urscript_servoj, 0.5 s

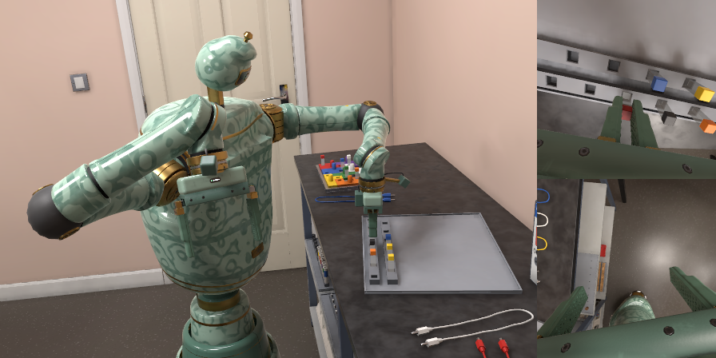R joints 158 83 -116 125 -139 143 -160, 368 -422 300, 23 -20 -95, -62 -78 1, 110. L joints 94 45 -96 119 114 -100 127, 414 174 61, -1 -1 -100, 37 -93 0, 12. Torso joints 307. Base. Camera 887 -1104 702, -49 80 -33, 86 49 -9
servoj([2.7506, 1.4465, -2.0182, 2.1736, -2.4336, 2.4928, -2.7851]) # right
rq_move(0) # right
servoj([1.6449, 0.7921, -1.6776, 2.0856, 1.9956, -1.7480, 2.2155]) # left
rq_move(226) # left
set_torso([0.307])
set_base([0.000, 0.000, 0.0000])

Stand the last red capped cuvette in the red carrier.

servoj([2.7507, 1.4446, -2.0174, 2.1748, -2.4324, 2.4932, -2.7829]) # right
servoj([1.8020, 1.0037, -1.6456, 2.1334, 2.2120, -1.8668, 2.0958]) # left
rq_move(255) # left
